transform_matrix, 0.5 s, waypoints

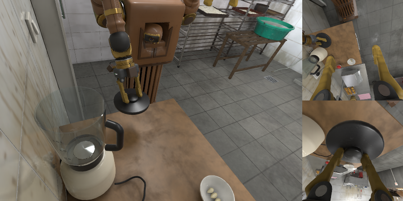R 453 -251 187, 40 12 -91, -26 96 1, 49. L 462 34 529, 0 0 -100, 0 100 0, 100. Camera 898 -449 623, -62 40 -68, 43 89 13
right matrix: -0.876 -0.262 0.405 0.453 -0.233 0.965 0.120 -0.251 -0.422 0.011 -0.907 0.187; gripper: 0.049
left matrix: -1.000 -0.001 -0.004 0.462 -0.001 1.000 0.003 0.034 0.004 0.003 -1.000 0.529; gripper: 0.100

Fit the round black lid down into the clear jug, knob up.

right matrix: -0.854 0.333 0.400 0.507 0.305 0.943 -0.134 -0.324 -0.422 0.007 -0.907 0.382; gripper: 0.039
left matrix: -1.000 -0.001 -0.004 0.462 -0.001 1.000 0.002 0.034 0.004 0.002 -1.000 0.529
